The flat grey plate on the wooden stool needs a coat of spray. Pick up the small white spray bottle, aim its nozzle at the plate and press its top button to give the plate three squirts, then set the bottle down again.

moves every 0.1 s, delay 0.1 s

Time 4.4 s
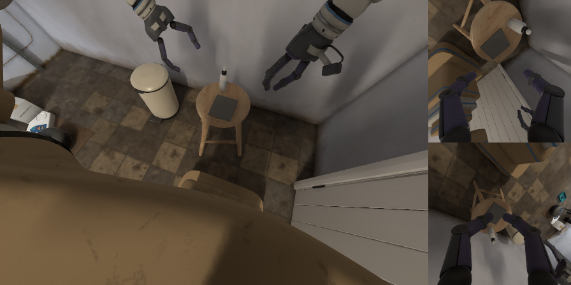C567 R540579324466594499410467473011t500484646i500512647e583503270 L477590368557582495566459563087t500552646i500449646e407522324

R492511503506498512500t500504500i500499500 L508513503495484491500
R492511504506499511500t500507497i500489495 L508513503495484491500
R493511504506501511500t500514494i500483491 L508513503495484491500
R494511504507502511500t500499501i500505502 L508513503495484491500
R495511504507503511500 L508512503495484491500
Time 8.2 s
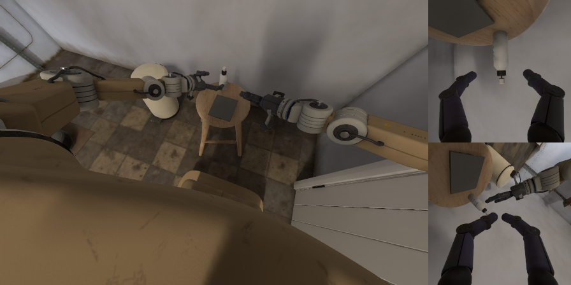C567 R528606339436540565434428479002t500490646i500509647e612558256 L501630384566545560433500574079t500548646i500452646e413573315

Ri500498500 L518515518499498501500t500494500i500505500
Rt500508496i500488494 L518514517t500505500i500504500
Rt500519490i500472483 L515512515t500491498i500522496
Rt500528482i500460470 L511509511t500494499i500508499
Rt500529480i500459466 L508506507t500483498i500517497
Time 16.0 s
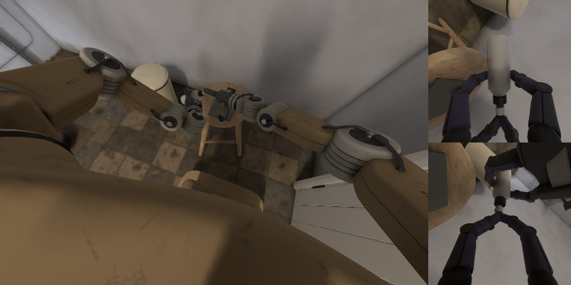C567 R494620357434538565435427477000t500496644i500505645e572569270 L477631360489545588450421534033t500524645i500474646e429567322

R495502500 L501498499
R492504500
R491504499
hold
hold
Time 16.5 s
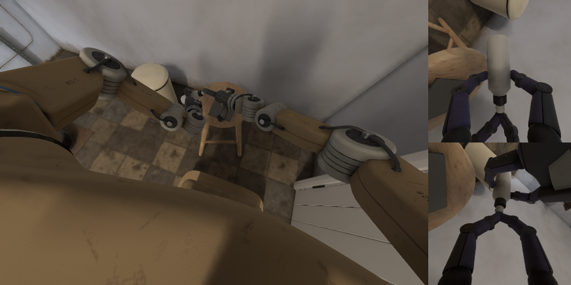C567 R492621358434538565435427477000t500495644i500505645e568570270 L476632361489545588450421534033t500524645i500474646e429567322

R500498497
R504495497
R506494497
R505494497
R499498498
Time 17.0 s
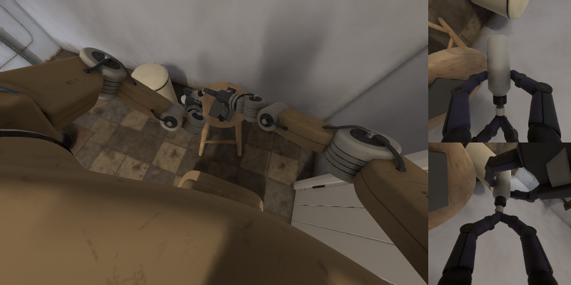C567 R494620357434538565435427477000t500495644i500505645e572569270 L477631360489545588450421534033t500524645i500474646e429567322

R495502500
R492504500
R492504499
hold
hold
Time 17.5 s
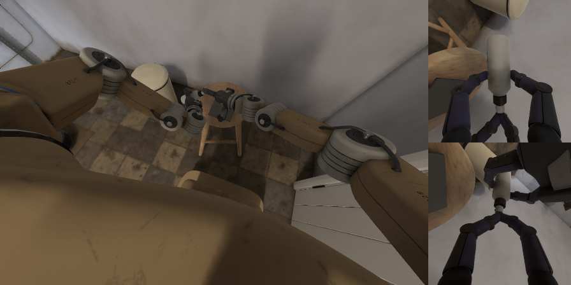C567 R492621357434538565435427477000t500495644i500505645e568570270 L476632361489545588450421534033t500524645i500474646e429567322

R500498498
R504495497
R507493497
R509492497e511494502
R509492497e510494502
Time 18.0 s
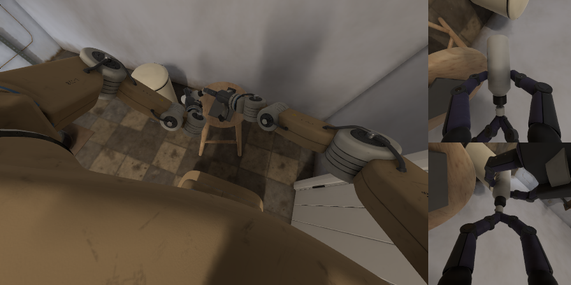C567 R494619357434538565436427477000t500496644i500505645e573569270 L477631360489545589450421534033t500524645i500474646e429567322

R509493498e509495501
hold
R502497499
hold
hold
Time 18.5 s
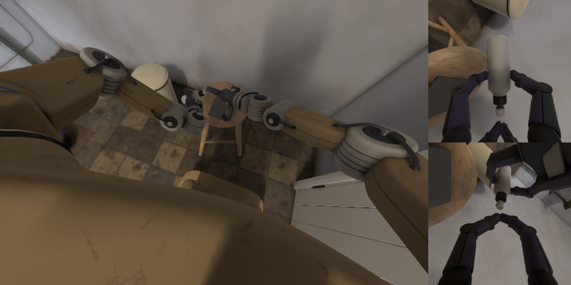C567 R497618356434538565435427477000t500496644i500505645e575567270 L477631360489545589450421535033t500524645i500474646e429567322

R509493494 L504497503500500497500
R520487488 L508496507499500493500
R533483481500500500500 L513495512498500488500
R542482475 L516494516498500484500
R548482472499500499500 L519494519498500482500
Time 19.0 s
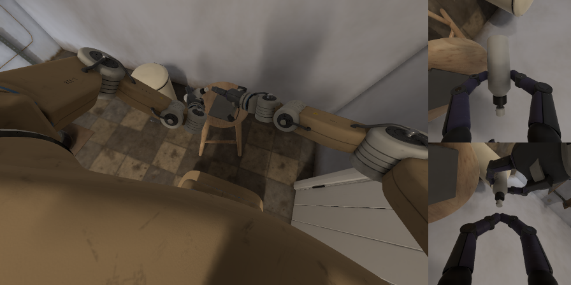C567 R506613351435538565435427478000t500496644i500505645e593564266 L481630364495548587440429536033t500524645i500474646e427567322

R548483473e549483479 L518495518497501483500
R549484474e546482476 L518496519497501482500
R549486475e542483473 L519497519498501482500
R548487478500500500500e536485471 L519498520498500482500
R544489482 L519498520498500482500
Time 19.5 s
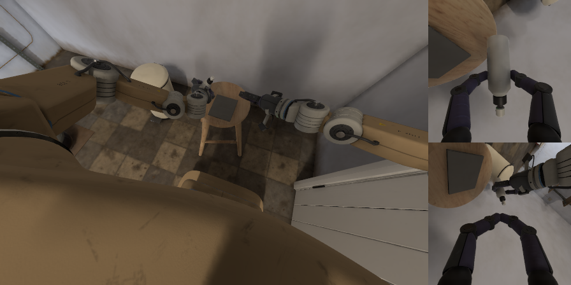C567 R532605337436540565434428479000t500496644i500505645e616555253 L492629375511551585421453539033t500524645i500474646e424571319

R536491486 L520500520498501482500
R527494489 L521502520498501483500
R517495493 L520502520498501483500
R500498499 L499498498500500501500
hold
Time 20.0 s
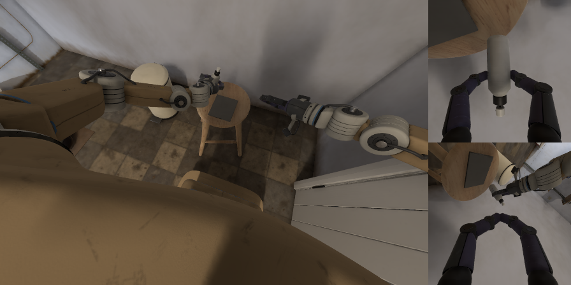C567 R544603333436540566434428479000t500496644i500505645e622553246 L502630386525550583411479540033t500524645i500475646e427575317

hold
hold
hold
R494500502 L503498502500503498500
R485502505 L506499505499506496500
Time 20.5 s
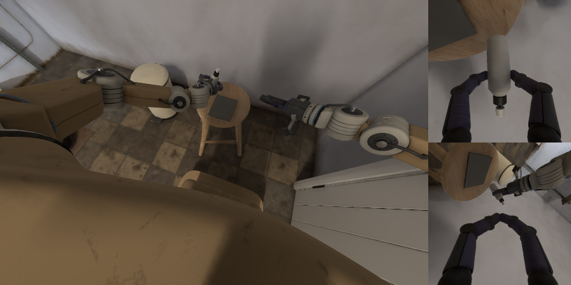C567 R543603333436540565434428479000t500496644i500505645e622553247 L500630383523550583413473541033t500524645i500475646e426574317

R476503508 L508501509498509494500
R472503509 L510501511497511492500
R475503508 L511501513497512491500
R481502506 L512501512497512490500
R489500503 L511501511497512491500
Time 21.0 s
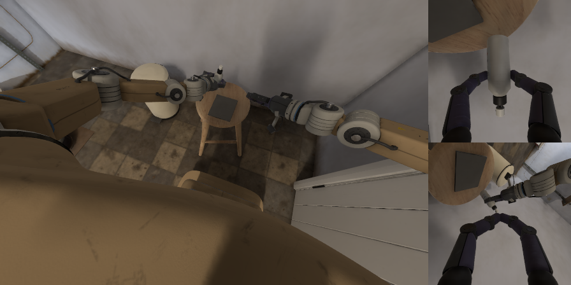C567 R531605337435540565434428479000t500496644i500505645e614557254 L506631389545549575419486557033t500524645i500475646e424574317

R494499501 L510500510497511492500
L509500509498510493500
L508500508498509494500
R500499499 L506504507498507495500
L505508505499506496500
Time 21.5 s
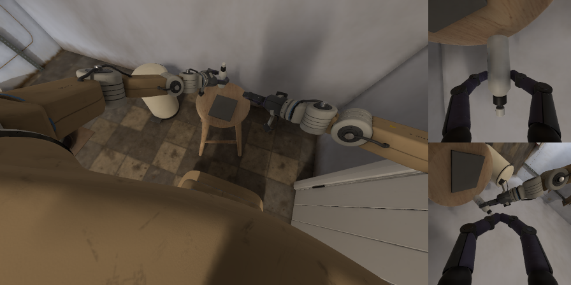C567 R530605338436540565434428479000t500496644i500505645e613558255 L511633394562546563429498571033t500524645i500475646e428574318

L503511502
L501511500500501499500
L500509499
L499507498
hold
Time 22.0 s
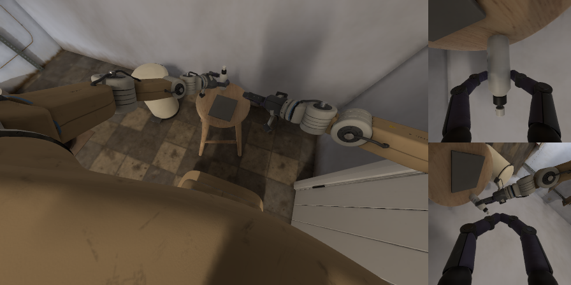C567 R530605338436540565434428479000t500496644i500505645e613558255 L512639395565545561431500573033t500524645i500475646e435577316

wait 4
L499498499
hold
hold
Rt500527481i500460468 L499497498t500475490i500538482
Rt500514490i500474482 Lt500491497i500514496
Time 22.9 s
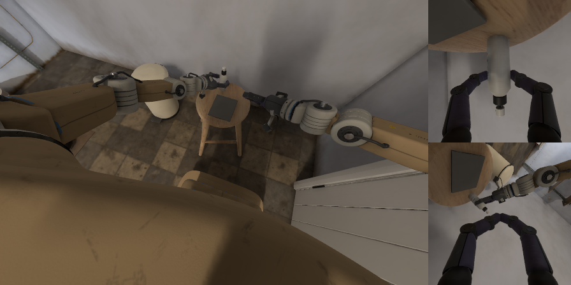C567 R530605338436540565434428479000t500496644i500505645e613558255 L512640395565545561431500573033t500524645i500475646e434577316

Rt500486501i500507499 L498497498t500501500i500499500
Rt500472502i500533501 Lt500503500i500497500
Rt500467502i500537502 L499497498t500504500i500496500
Rt500476501i500529502 L498496497t500517500i500484500
Ri500513500 L494494493t500525501i500476500
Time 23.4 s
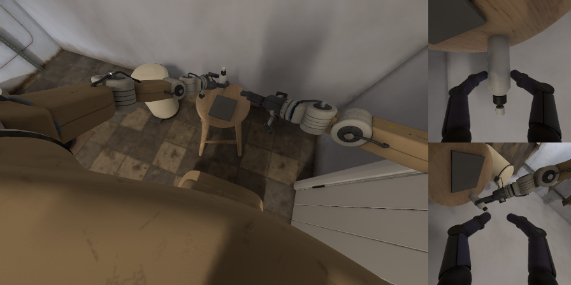C567 R530605338436540565434428479051t500465646i500533647e613558255 L511639395565545561431500573043t500529645i500470646e433577316

L491492489t500520501i500481500
L485488485t500509500
L481483481
L477475478
L476469477e458481499
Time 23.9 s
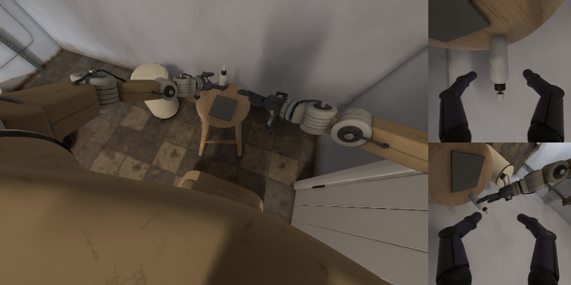C567 R530605338436540565434428479065t500459646i500541647e613558255 L504634388564545562431500572086t500552646i500449647e415573316

L478469478
L483474482
L488480487
L492484491t500501500
L495490495
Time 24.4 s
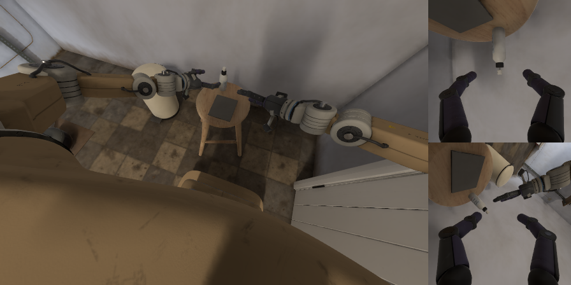C567 R530605338436540565434428479065t500459646i500541647e613558255 L495621379564545562431500572086t500551646i500449647e401566314

hold
hold
hold
hold
hold
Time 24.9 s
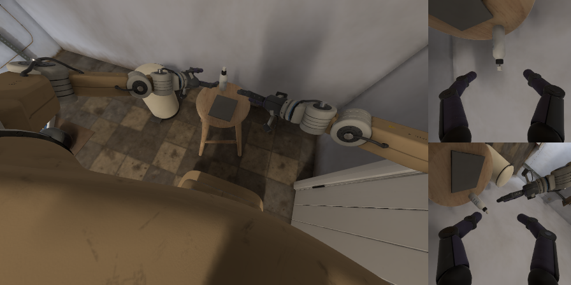C567 R530605338436540565434428479065t500459646i500541647e613558255 L494620378565545561431500573087t500552646i500449647e400565314

L501499499
hold
L501499499
hold
hold
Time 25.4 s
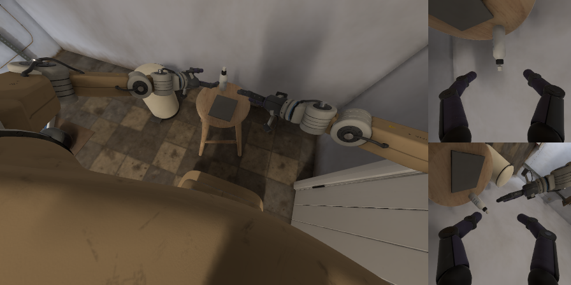C567 R530605338436540565434428479065t500459646i500541647e613558255 L494620378565545561431500573087t500552646i500449647e400566314

done
